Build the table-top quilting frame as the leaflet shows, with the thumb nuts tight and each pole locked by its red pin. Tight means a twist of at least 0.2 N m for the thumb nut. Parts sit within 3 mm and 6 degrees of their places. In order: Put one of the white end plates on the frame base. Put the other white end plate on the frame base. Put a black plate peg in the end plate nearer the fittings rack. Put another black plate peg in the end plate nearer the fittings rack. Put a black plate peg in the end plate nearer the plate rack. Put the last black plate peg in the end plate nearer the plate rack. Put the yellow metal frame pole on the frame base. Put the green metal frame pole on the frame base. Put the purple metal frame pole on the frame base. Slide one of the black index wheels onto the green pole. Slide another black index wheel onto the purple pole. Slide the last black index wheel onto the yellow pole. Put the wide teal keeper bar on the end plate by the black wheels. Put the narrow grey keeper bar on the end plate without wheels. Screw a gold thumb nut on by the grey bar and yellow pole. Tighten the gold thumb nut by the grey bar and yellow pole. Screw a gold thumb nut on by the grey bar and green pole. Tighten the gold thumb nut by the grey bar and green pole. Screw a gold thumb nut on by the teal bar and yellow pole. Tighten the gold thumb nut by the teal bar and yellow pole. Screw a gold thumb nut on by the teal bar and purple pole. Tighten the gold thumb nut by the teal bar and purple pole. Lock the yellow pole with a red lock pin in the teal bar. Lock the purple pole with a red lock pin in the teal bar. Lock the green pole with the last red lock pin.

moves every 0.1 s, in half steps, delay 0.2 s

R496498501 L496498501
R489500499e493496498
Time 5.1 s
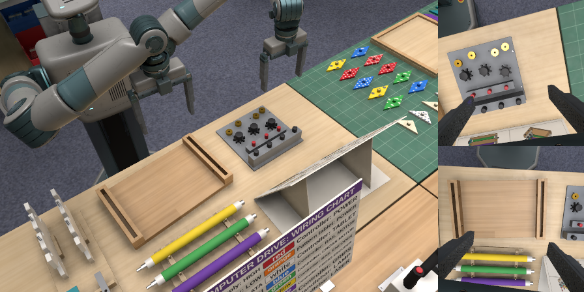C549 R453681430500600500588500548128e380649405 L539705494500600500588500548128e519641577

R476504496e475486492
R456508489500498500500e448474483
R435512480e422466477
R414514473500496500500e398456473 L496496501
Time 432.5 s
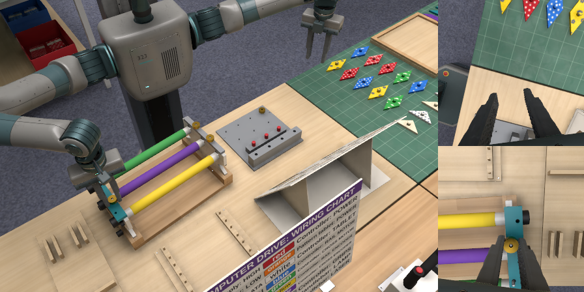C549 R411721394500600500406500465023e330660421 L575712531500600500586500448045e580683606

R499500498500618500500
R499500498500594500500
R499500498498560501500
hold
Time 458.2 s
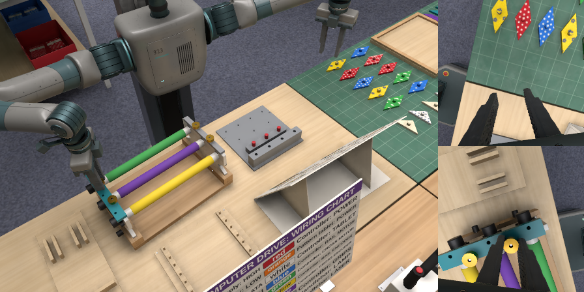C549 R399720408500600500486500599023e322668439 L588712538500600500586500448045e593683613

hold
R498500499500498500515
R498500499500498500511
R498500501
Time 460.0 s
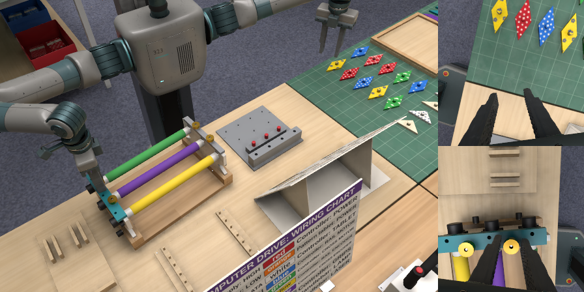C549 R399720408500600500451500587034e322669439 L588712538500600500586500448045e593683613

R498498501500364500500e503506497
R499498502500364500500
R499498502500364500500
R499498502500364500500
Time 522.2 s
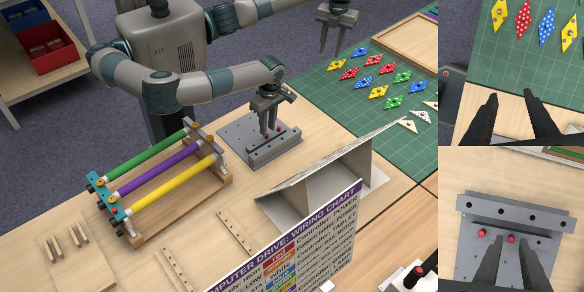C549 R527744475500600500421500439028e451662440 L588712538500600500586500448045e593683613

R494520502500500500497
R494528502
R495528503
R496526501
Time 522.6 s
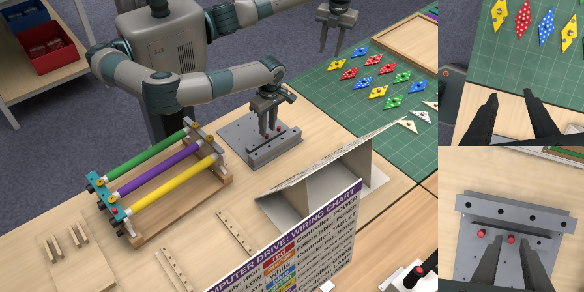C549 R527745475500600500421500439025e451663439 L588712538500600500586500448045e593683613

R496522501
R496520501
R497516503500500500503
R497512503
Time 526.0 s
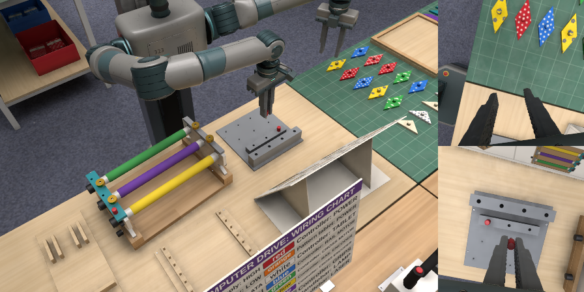C549 R525721475500600500421500439012e446650441 L589712538500600500586500448045e593683613

R418434455
R407458446
R397478438
R389492432
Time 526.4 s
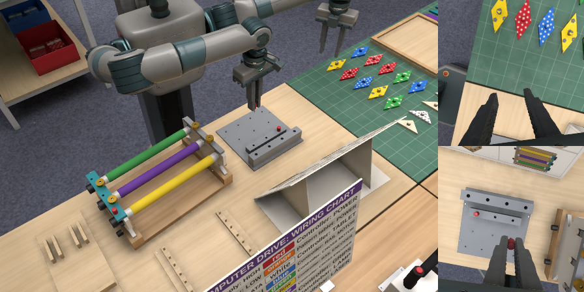C549 R513707468500600500421500439012e433642438 L588712538500600500585500448045e593683613

R385494431
R383498433
R382498436
R382500436
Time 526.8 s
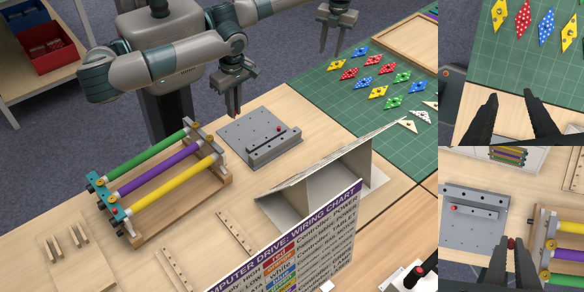C549 R496705457500600500421500439012e415643430 L588712538500600500586500448045e593683613

R382500436e380520477
R384500435
R385500433
R387500432
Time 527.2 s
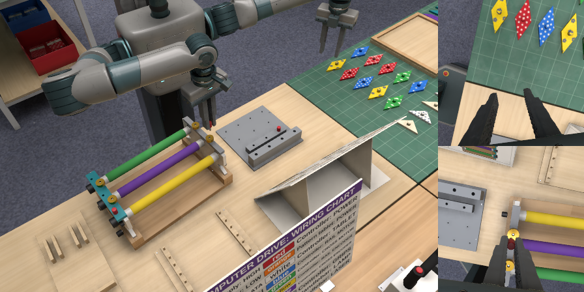C549 R477705446500600500421500439012e395646425 L588712538500600500586500448045e593683613

R387500432
R387500430
R385498431e392530507
R385498431
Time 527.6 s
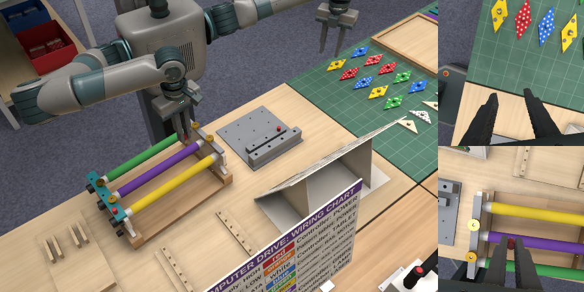C549 R459705434500600500421500439012e375650423 L588712538500600500586500448045e593683613

R383498431
R385498431
R387498430
R391498431e420530525
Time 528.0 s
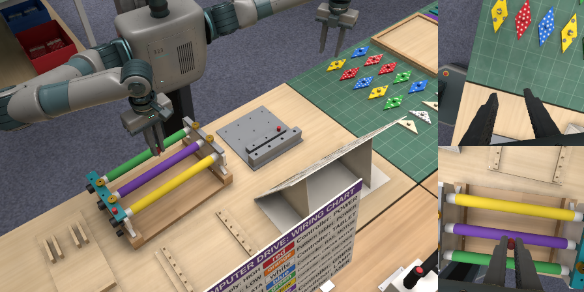C549 R440705422500600500421500439012e357656424 L588712538500600500586500448045e593683613

R394498434
R405500444
R415502452
R430508462
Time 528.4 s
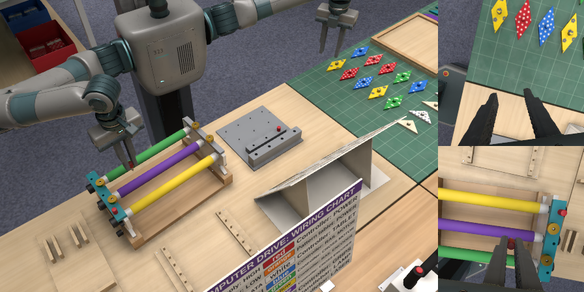C549 R422705411500600500421500439012e342662428 L588712538500600500586500448045e593683613

R440512468
R449518472
R452522475
R460520481
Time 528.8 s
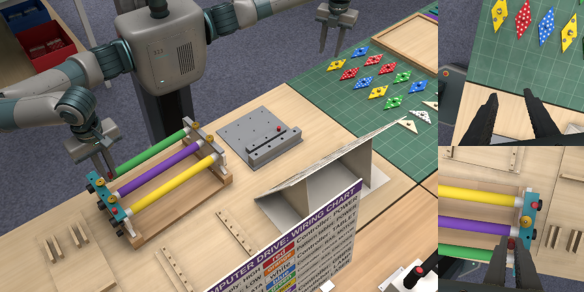C549 R410706403500600500421500439012e334666431 L588712538500600500586500448045e593683613

R467516486
R481508492
R491504496
hold
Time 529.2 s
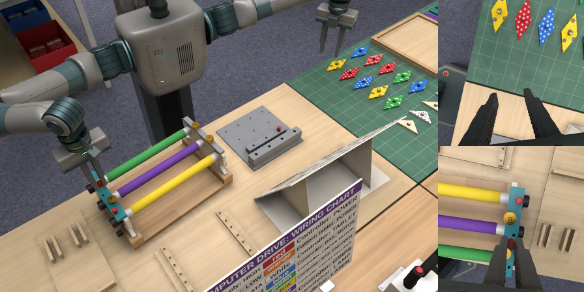C549 R403709399500600500421500439012e330669433 L588712538500600500586500448045e593683613

hold
hold
R499504502
R499512502
R499516502
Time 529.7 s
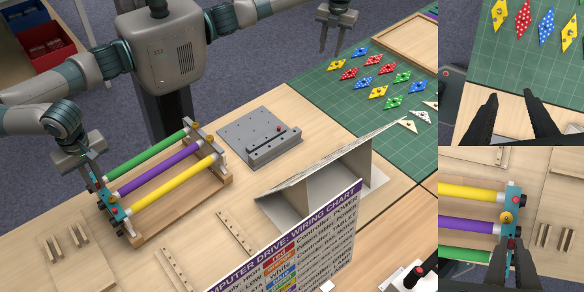C549 R402710399500600500421500439012e329670433 L588712538500600500586500448045e593683613

R499518502
R499516502
R499514502
hold
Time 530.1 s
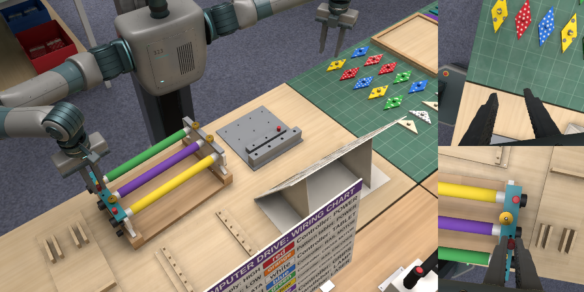C549 R402713399500600500421500439012e329671433 L588712538500600500586500448045e593683613

R499504502
hold
hold
hold
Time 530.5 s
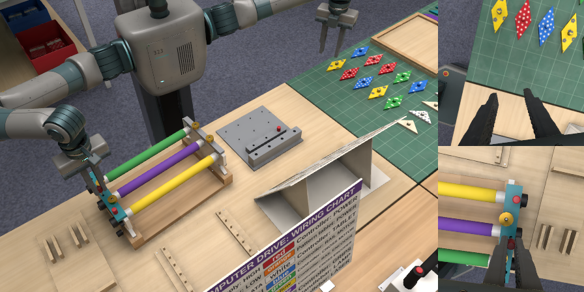C549 R402715399500600500421500439012e328672433 L588712538500600500586500448045e593683613

R499500502
R498502501e500494500
R498504501
R498504501
R499504502
R499504502
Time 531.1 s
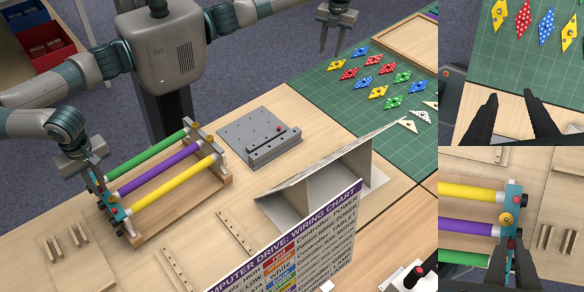C549 R402715399500600500421500439012e328671433 L588712538500600500586500448045e593683613

R499506502
R499506502
hold
hold
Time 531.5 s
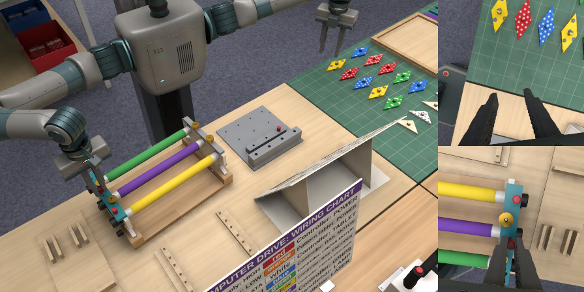C549 R402716399500600500421500439012e328672433 L588712538500600500586500448045e593683613

hold
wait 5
R499502502
R501506502
R500510500
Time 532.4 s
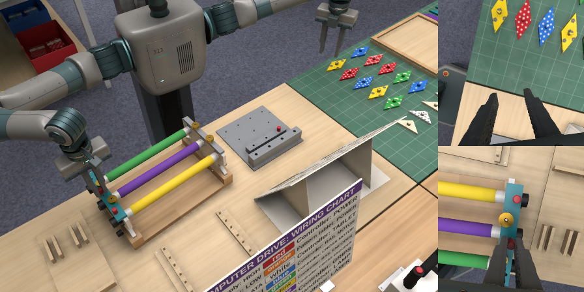C549 R402717399500600500421500439012e328672433 L588712538500600500586500448045e593683613

R498510501
R499510502
R499510502
R499510502
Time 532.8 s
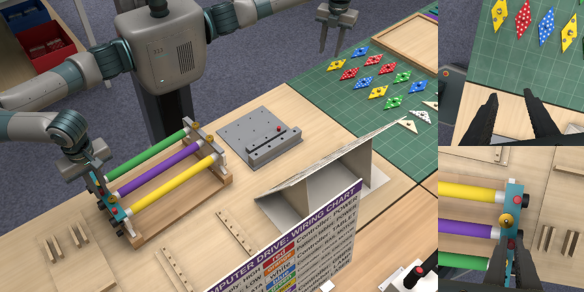C549 R402718399500600500421500439012e328673433 L588712538500600500586500448045e593683613

R499510502
hold
hold
R500500500
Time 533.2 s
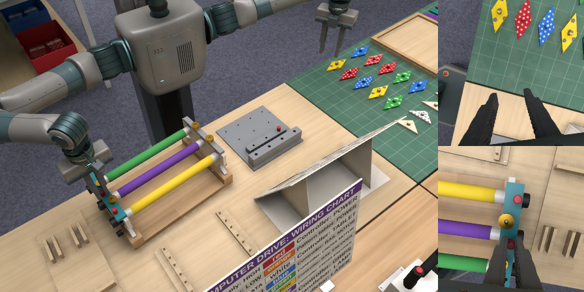C549 R402720399500600500421500439012e327673433 L588712538500600500586500448045e593683613

hold
hold
hold
R499500502500500500505
hold
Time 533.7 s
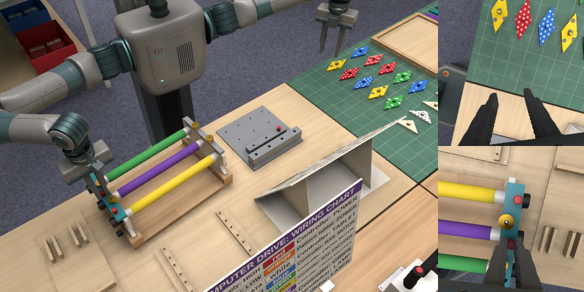C549 R402720399500600500421500439012e327674433 L588712538500600500586500448045e593683613

R499500502500500500490
R498500501500500500509
R498500501500500500515
R498500501499500498504
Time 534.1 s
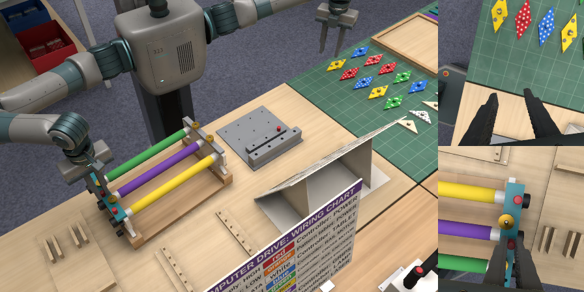C549 R402720399500600500421500439013e327674433 L588712538500600500586500448045e593683613

hold
R499498502500500500510
hold
hold
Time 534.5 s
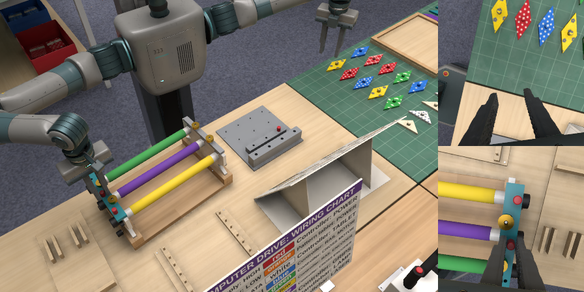C549 R402721399500600500421500439018e327674434 L588712538500600500586500448045e593683613

hold
hold
R499484502
R499470502499500498504
R501454502
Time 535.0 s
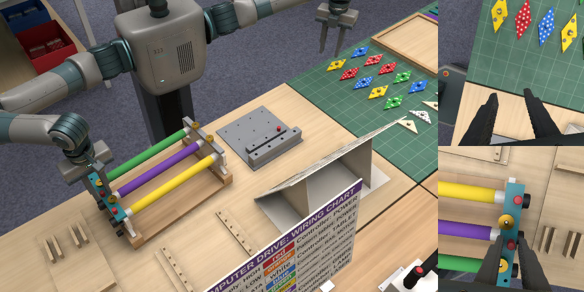C549 R402721399500600500421500439026e327674433 L588712538500600500586500448045e593683613

R503448503500500500497
R511452510
R523460517
R545474530
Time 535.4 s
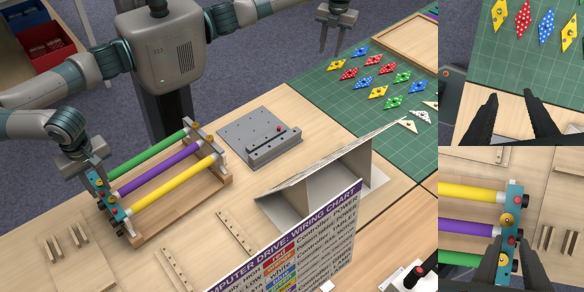C549 R402715399500600500421500439027e328672433 L588712538500600500586500448045e593683613

R569484544e545470482
R591492557
R603494564
R607496569
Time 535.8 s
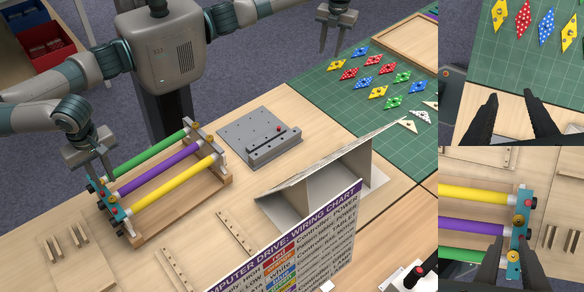C549 R409710403500600500421500439028e333668431 L588712538500600500586500448045e593683613

R608498573
R608500573e588464473
R610498573
R611498570
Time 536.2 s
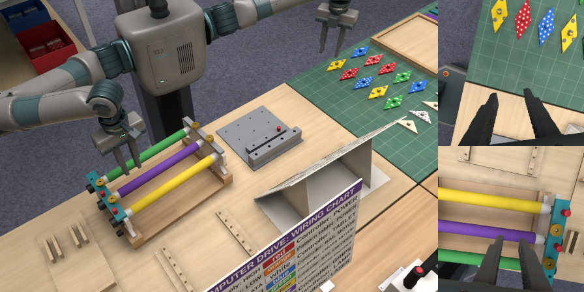C549 R427709414499600500421499439028e345662427 L588712538500600500586500448045e593683613

R612498572
R611500570e608468486
R609500569
R609500569
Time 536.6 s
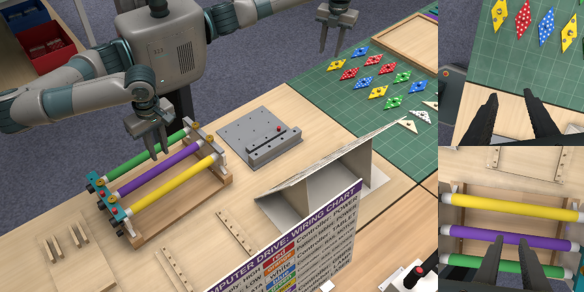C549 R445709426499600500421499439028e362656423 L588712538500600500586500448045e593683613

R609498571
R611500570
R611500570
R609500569e620478518
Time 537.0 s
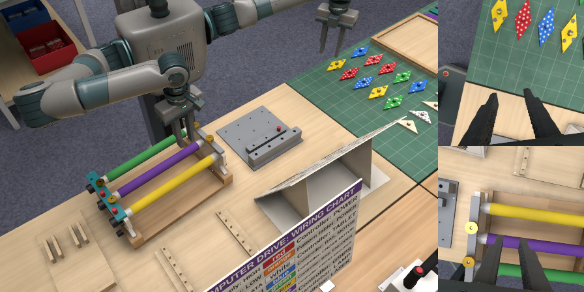C549 R464709437499600500421499439028e381651422 L588712538500600500586500448045e593683613

R607500569
R609500569
R609502571
R610502573
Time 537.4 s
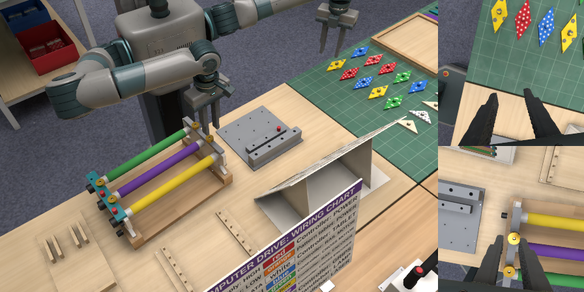C549 R483709449499600500421499439028e402647425 L589712538500600500586500448045e593683613

R610502575
R608500575
R608500573
R607502571
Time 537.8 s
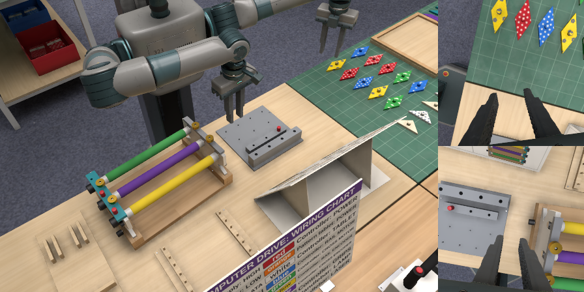C549 R501710460499600500421499439028e422645431 L588712538500600500586500448045e593683613

R604504568
R597510564
R584518555
R569536544
